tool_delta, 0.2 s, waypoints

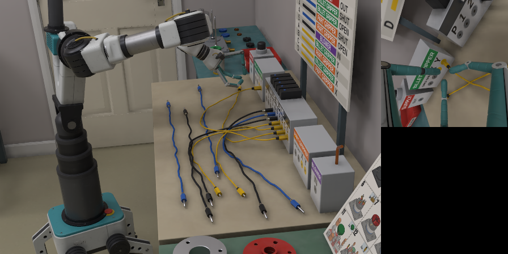R 176 790 1962, 79 61 7, -61 79 -5, 24, tips 0 -17 166, 17 9 167, -17 9 167. Base. Camera 877, -3 45 89, 100 6 0

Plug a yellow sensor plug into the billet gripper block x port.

R501498491498500500503t500497501i501500500m499500500 B500501500
